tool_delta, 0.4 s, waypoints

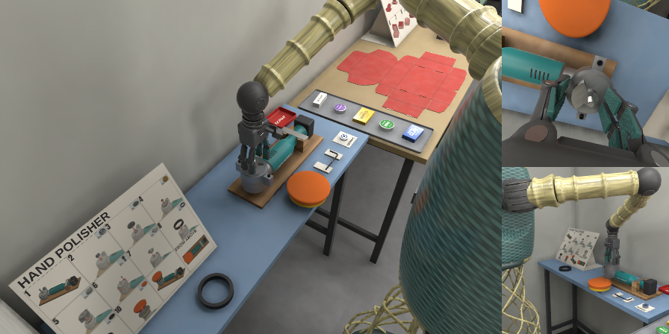R -18 800 833, 0 100 0, -60 0 -80, 62. Base. Camera 929, -3 71 71, 100 4 0

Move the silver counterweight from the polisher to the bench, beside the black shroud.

R500500500500500500439
